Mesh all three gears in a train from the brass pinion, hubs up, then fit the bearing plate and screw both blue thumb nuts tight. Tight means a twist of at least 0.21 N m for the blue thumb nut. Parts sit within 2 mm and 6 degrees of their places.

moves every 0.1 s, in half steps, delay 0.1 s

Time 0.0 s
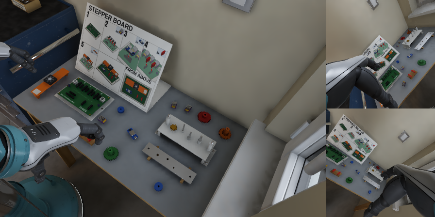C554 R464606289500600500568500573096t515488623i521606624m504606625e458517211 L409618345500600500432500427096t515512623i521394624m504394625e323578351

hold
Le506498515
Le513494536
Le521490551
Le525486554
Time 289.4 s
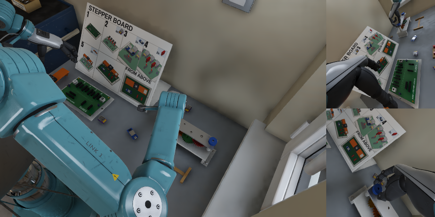C554 R518670360500600500526500597002t501535624i530560625m507544570e496610267 L413655401500600500405500467096t515512623i521394624m504394625e322631392

Ri495494498
Rt509503500i494495498
Rt510503499i493495498
Rt511504498i493495497
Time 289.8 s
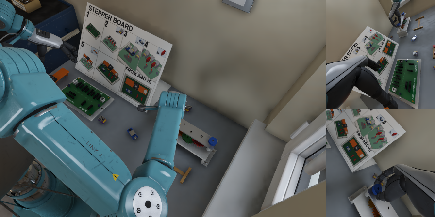C554 R518670360500600500526500597006t505532625i526562625m507544570e496610267 L413655401500600500405500467096t515512623i521394624m504394625e322631392

Rt511505498i492494497
Rt511507497i493493497
Rt510508498i495492498
hold
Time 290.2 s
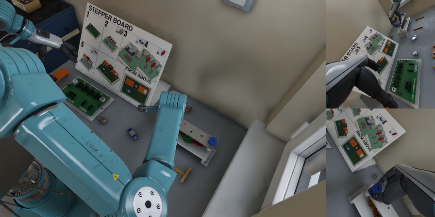C554 R518670360500600500526500597011t513529624i517565625m507544570e496610267 L413655401500600500405500467096t515512623i521394624m504394625e322631392

Rt503498500i498502500
Rt502495500i499505500
Rt500495500
Rt494497500i506503500
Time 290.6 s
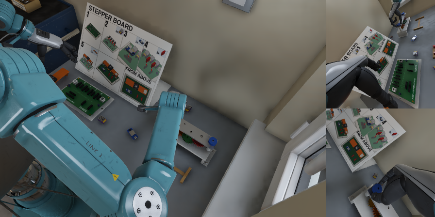C554 R518670360500600500526500597018t517524624i515569625m507544570e496610267 L413655401500600500405500467096t515512623i521394624m504394625e322631392

Rt486502500i512498500
Rt483506500i516494500
Rt487509500i512492500
Rt496509499i504492499
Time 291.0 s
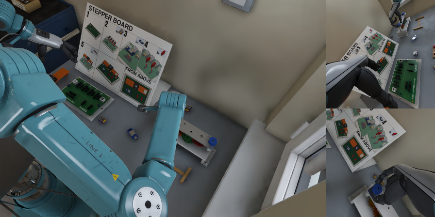C554 R518670360500600500526500597014t502527625i529566625m507544570e496610267 L413655401500600500405500467096t515512623i521394624m504394625e322631392

Rt504510499i497491498
Rt508510499i494490498
Rt508505500i495493498
hold
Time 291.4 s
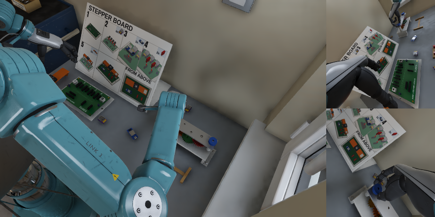C554 R518670360500600500526500597003t502535624i529560625m507544570e496610267 L413655401500600500405500467096t515512623i521394624m504394625e322631392

Rt508504500i495494498
Rt510504499i494495498
Rt511504498i493495497
Rt512505498i492495497
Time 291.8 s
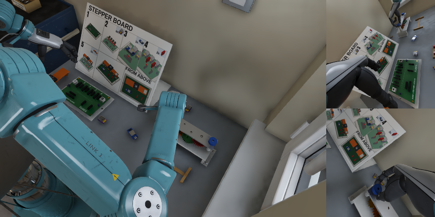C554 R518670360500600500526500597008t505531624i525563625m507544570e496610267 L413655401500600500405500467096t515512623i521394624m504394625e322631392

Rt512506498i492493498
Rt511508498i494492498
hold
Rt505499500i498501500
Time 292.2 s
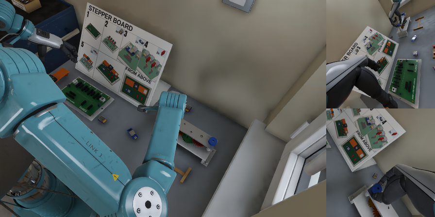C554 R518670360500600500526500597012t514528625i516566625m507544570e496610267 L413655401500600500405500467096t515512623i521394624m504394625e322631392

Rt503496500i498504500
Rt503496500i499505500
Rt497497499i503503499
Rt489500499i510500499
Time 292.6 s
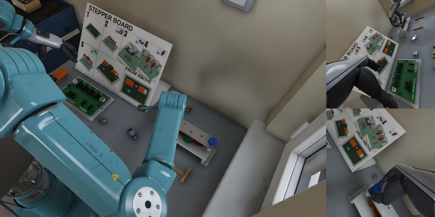C554 R518670360500600500526500597019t517524625i515570625m507544570e496610267 L413655401500600500405500467096t515512623i521394624m504394625e322631392

Rt483505500i515495500
Rt484508500i514493500
Rt492509500i507492500
Rt501510499i500491499
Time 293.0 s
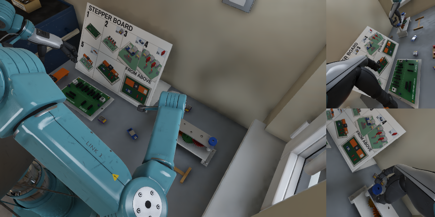C554 R518670360500600500526500597009t498530624i532563625m507544570e496610267 L413655401500600500405500467096t515512623i521394624m504394625e322631392

Rt507510499i495490498
Rt509506500i495492498
Ri495493498
Rt508504500i494494498
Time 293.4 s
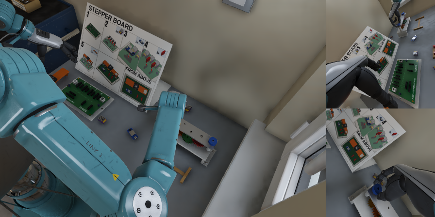C554 R518670360500600500526500597003t502534624i530561625m507544570e496610267 L413655401500600500405500467096t515512623i521394624m504394625e322631392

Rt509504499i493494498
Rt511504498i493494497
Rt512505498i493494497
Rt512505498i493493497
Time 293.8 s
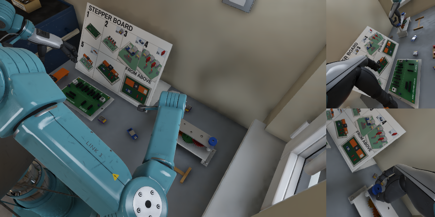C554 R518670360500600500526500597009t507531624i523564625m507544570e496610267 L413655401500600500405500467096t515512623i521394624m504394625e322631392

Rt511507498i493492497
Rt509508498
Rt505499500i497500500
Rt503497500i499502500
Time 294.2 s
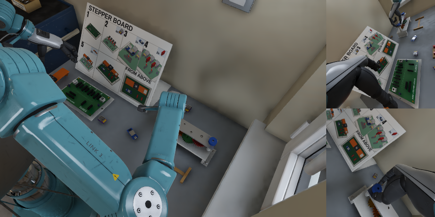C554 R518670360500600500526500597012t516528624i515566625m507544570e496610267 L413655401500600500405500467096t515512623i521394624m504394625e322631392

Rt502495500i499504500
Rt499496500i500503500
Rt492498500i507502500
Rt485503500i514497500
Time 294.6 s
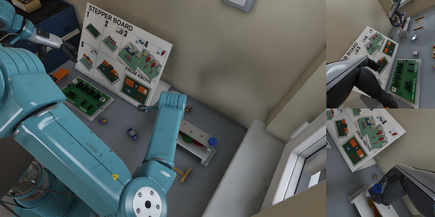C554 R518670360500600500526500597019t514523624i517570625m507544570e496610267 L413655401500600500405500467096t515512623i521394624m504394625e322631392

Rt483507500i516493500
Rt489509500i511492500
Rt498509499i503492499
Rt505510499i496490498
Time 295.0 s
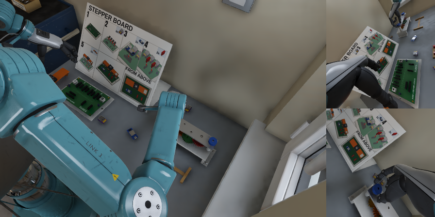C554 R518670360500600500526500597007t499532625i532562625m507544570e496610267 L413655401500600500405500467096t515512623i521394624m504394625e322631392

Rt508510499i494490498
Rt507505500i494493498
Rt508504500i495494498
Rt508503499i494495497
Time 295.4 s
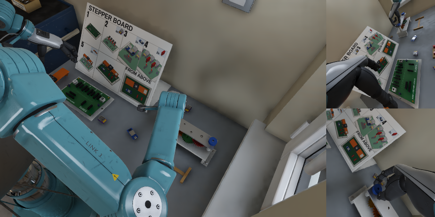C554 R518670360500600500526500597003t502534625i529560625m507544570e496610267 L413655401500600500405500467096t515512623i521394624m504394625e322631392

Rt510504498i494495497
Rt510504498i492495497
Rt511505498i493494498
Rt511506498i493493498
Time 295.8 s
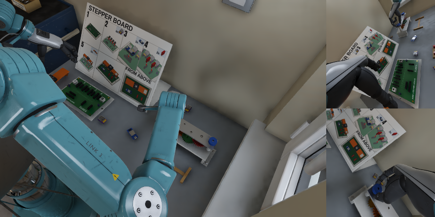C554 R518670360500600500526500597010t509530624i521564625m507544570e496610267 L413655401500600500405500467096t515512623i521394624m504394625e322631392

Rt510508498i495492498
hold
Rt504498500i498502500
Rt502495500i499505500
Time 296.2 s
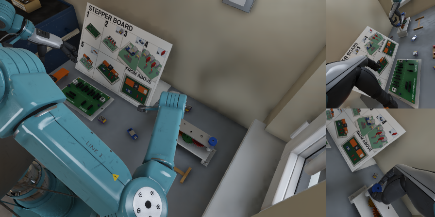C554 R518670360500600500526500597012t516528624i516565625m507544570e496610267 L413655401500600500405500467096t515512623i521394624m504394625e322631392

Rt501495500i499505500
Rt495497500i504503500
R500502500t487501500i511499500
Rt483506500i516494500
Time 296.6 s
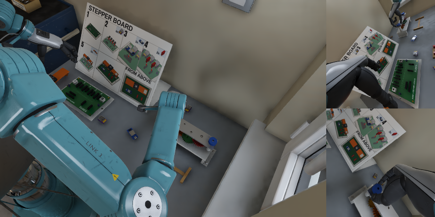C554 R518670360500600500526500597019t512523625i520570625m507544570e496610267 L413655401500600500405500467096t515512623i521394624m504394625e322631392

Rt485508500i514492500
Rt494509499i506492499
Rt503510499i498491498
Rt507510499i493490498
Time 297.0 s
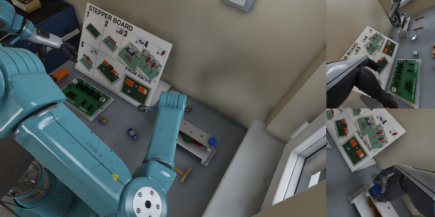C554 R518671360500600500526500597006t499532624i532561625m507544570e496610267 L413655401500600500405500467096t515512623i521394624m504394625e322631392

Rt508506500
Rt507504500i495494498
Rt508504500i495495498
Rt509504499i494495498
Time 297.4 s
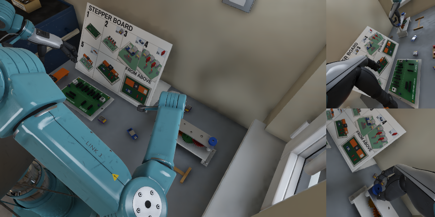C554 R518671360500600500526500597004t503533625i528561625m507544570e496610267 L413655401500600500405500467096t515512623i521394624m504394625e322631392

Rt510504498i493495497
Rt512505498i493494497
Rt512506498i493493497
Rt511508498i494492498
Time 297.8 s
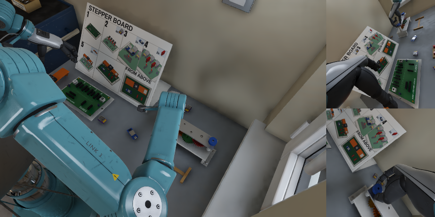C554 R518671360500600500526500597011t510528625i520565625m507544570e496610267 L413655401500600500405500467096t515512623i521394624m504394625e322631392

Rt509509498i496492498
Rt505500500i497501500
Rt503497500i498503500
Rt502496499i499505500
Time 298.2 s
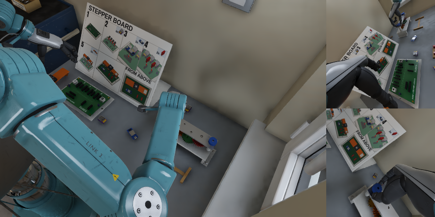C554 R518671360500600500526500597015t516526625i515567625m507545570e496610267 L413655401500600500405500467096t515512623i521394624m504394625e322631392

Rt498497499i502503499
Rt491499500i509501500
Rt484504500i515496500
Rt483507500i515493500
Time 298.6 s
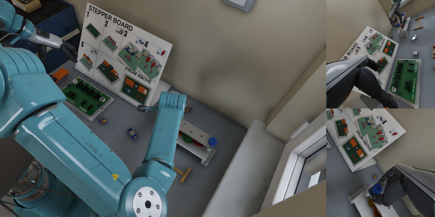C554 R518671360500600500526500597018t508524625i524569625m507544570e496610267 L413655401500600500405500467096t515512623i521394624m504394625e322631392

Rt490509500i509492500
Rt500509500i501491499
Rt506511499i495490498
Rt508510499i494490498
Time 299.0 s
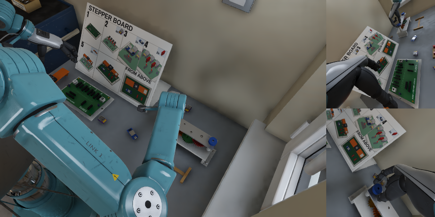C554 R518671360500600500526500597003t501534625i531560625m507544570e496610267 L413655401500600500405500467096t515512623i521394624m504394625e322631392

Rt508505500i495493498
Rt508504500i494494498
Rt509504499i493494497
Rt510504498i493494497
Rt511504498i493494497
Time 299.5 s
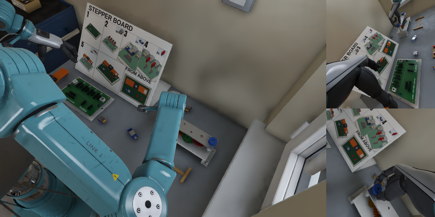C554 R518671360500600500526500597006t504532625i526563625m507544570e496610267 L413655401500600500405500467096t515512623i521394624m504394625e322631392

Rt512505498i493493497
Rt511507498i493492497
Rt510508498
hold
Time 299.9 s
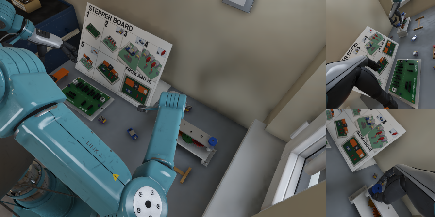C554 R518671360500600500526500597012t514529624i517566625m507544570e496610267 L413655401500600500405500467096t515512623i521394624m504394625e322631392

Rt503497500i498502500
Rt502495499i499505500
Rt499495500
Rt493497500i505502500
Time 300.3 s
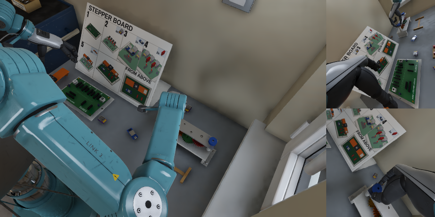C554 R518671360500600500526500597016t518525624i515569625m507545570e496610267 L413655401500600500405500467096t515512623i521394624m504394625e322631392

Rt486502500i513498500
Rt483506500i516494500
Rt487508500i512492500
Rt496509500i504492500
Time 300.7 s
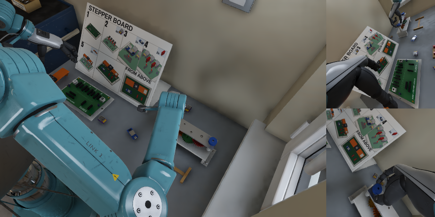C554 R518671360500600500526500597016t504526624i527568625m507544570e496610267 L413655401500600500405500467096t515512623i521394624m504394625e322631392

Rt504510499i497491498
Rt508511499i494490498
Rt508505500i495493498
Ri495494498
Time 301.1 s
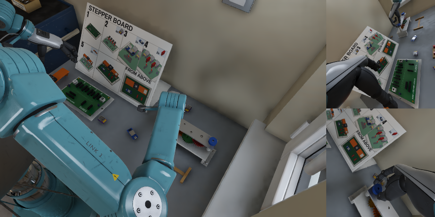C554 R518671360500600500526500597002t502535624i530560625m507544570e496610267 L413655401500600500405500467096t515512623i521394624m504394625e322631392

Rt508503499i495495497
Rt509504499i494495498
Rt510504498i493495497
Rt511505498i492494498
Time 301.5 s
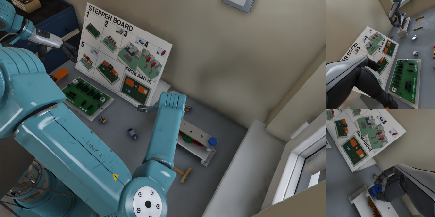C554 R518671360500600500526500597007t505532624i526562625m507544570e496610267 L413655401500600500405500467096t515512623i521394624m504394625e322631392

Rt511506498i493493498
Rt510507498i494492498
Rt508509498
Rt504499500i497501500
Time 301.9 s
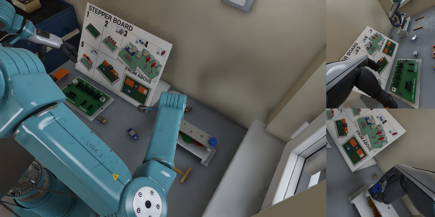C554 R518671360500600500526500597012t514528625i516565625m507544570e496610267 L413655401500600500405500467096t515512623i521394624m504394625e322631392

Rt503496500i499504500
Rt502495500i499505500
Rt496496499i503504499
Rt488500499i510500499
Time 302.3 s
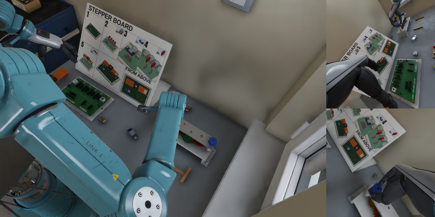C554 R518671360500600500526500597018t518524625i515569625m507545570e496610267 L413655401500600500405500467096t515512623i521394624m504394625e322631392

Rt483505500i515495500
Rt484508500i514493500
Rt492509500i507492500
Rt501510499i499491499
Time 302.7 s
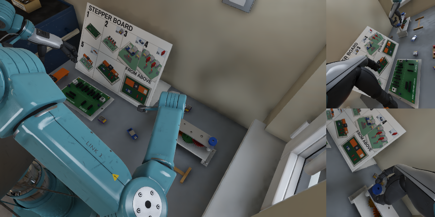C554 R518671360500600500526500597011t499528625i531565625m507545570e496610267 L413655401500600500405500467096t515512623i521394624m504394625e322631392

Rt507510499i495490498
Rt509507500i495492498
Rt508504500
Rt508504500i495494498
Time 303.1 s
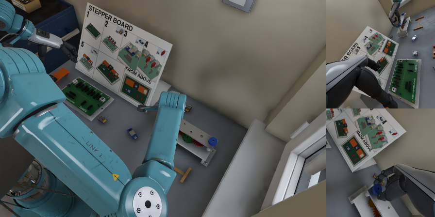C554 R518671360500600500526500597003t502535624i530560625m507545570e496610267 L413655401500600500405500467096t515512623i521394624m504394625e322631392

Rt509503499i494495498
Rt510503499i493495498
Rt511504498i492495497
Rt512506498i492494497
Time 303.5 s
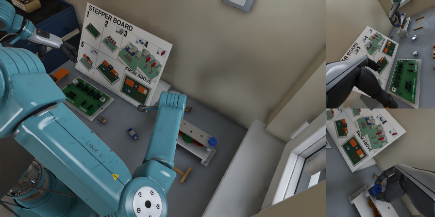C554 R518671360500600500526500597008t505531624i525563625m507545570e496610267 L413655401500600500405500467096t515512623i521394624m504394625e322631392

Rt511507498i493493498
Rt510509498
Rt506500500i497500500
Rt504497500i499503500
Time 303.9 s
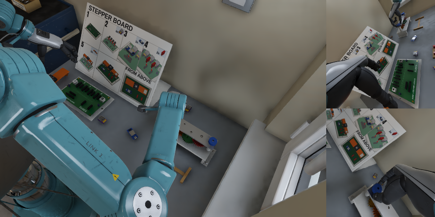C554 R518671360500600500526500597012t515528625i516566625m507544570e496610267 L413655401500600500405500467096t515512623i521394624m504394625e322631392

Rt503495500i499505500
Rt500497499i501504499
Rt492499499i507501499
Rt485503500i514497500
